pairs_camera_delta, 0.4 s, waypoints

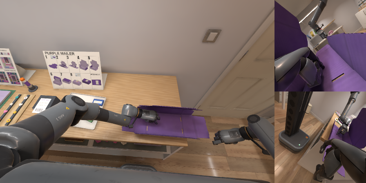R 489 302 692, 5 60 80, -99 -4 9, 24, tips 17 19 108, 26 74 109, 6 44 75, -13 40 66. L 126 210 803, 48 54 69, -88 25 41, 0, tips 23 -44 81, 24 -50 125, 6 -44 75, -13 -40 67. Base. Camera 1604, 0 -59 -81

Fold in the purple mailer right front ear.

R: position x=-1 y=-1 z=+1 grip=-2 thumb thumb_x=-1 thumb_y=+0 thumb_z=+0 index index_x=-1 index_y=-7 index_z=+3 middle middle_x=+0 middle_y=-1 middle_z=+1 ring ring_x=+0 ring_y=+0 ring_z=+0 | L: position x=-1 y=+6 z=+4 rotation rx=+0.0 ry=-0.3 rz=+0.4 thumb thumb_x=+0 thumb_y=+0 thumb_z=+0 index index_x=+0 index_y=+0 index_z=+0 middle middle_x=+0 middle_y=+0 middle_z=+0 ring ring_x=+0 ring_y=+0 ring_z=+0 | base forward=+0 left=+0 turn_left=+0.0
